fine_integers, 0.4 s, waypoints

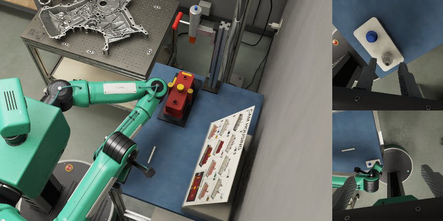R 501 -19 524, 0 0 -100, 0 -100 0, 110. L 339 87 56, 0 0 -100, 71 -70 0, 37. Base. Camera 747 -351 1672, -16 45 -88, 94 34 1
50090,-1873,52351,31403,-1,-32,11000,33921,8741,5641,28959,12106,6,3683,0,0,0

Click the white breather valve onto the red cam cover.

50078,-1858,52354,31396,0,-41,11000,33878,8702,3095,28944,12084,16,3683,-5,-3,2
